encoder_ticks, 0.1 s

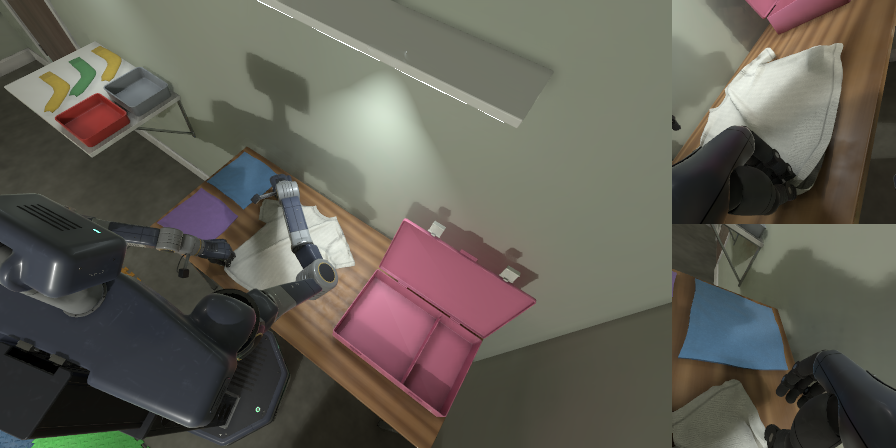R joints 20 55 -70 62 52 -46 -3, 634 -28 98, 9 6 -99, 78 61 11, 32, tips 15 23 124, 21 70 125, 4 71 126, -12 70 122, -27 72 110. L joints 60 56 -129 110 30 -35 19, 331 53 27, 1 -3 -100, -52 86 -3, 0, tips 14 -42 125, 21 -53 126, 2 -54 127, -13 -47 122, -28 -49 110. Torso joints 604. Base. Camera 4 -418 1161, 48 11 -87, 33 -94 6
2279,2669,1257,2756,2638,1528,2010,32,15,23,124,21,70,125,4,71,126,-12,70,122,-27,72,110,2732,2687,577,3300,2389,1652,2265,0,14,-42,125,21,-53,126,2,-54,127,-13,-47,122,-28,-49,110,604,0,0,2048

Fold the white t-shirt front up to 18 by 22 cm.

2279,2669,1257,2756,2639,1528,2010,32,15,23,124,21,70,125,4,71,126,-12,70,122,-28,72,109,2706,2691,588,3292,2406,1654,2257,0,20,-79,106,19,-32,116,5,-41,120,-13,-47,121,-28,-49,110,604,0,0,2060
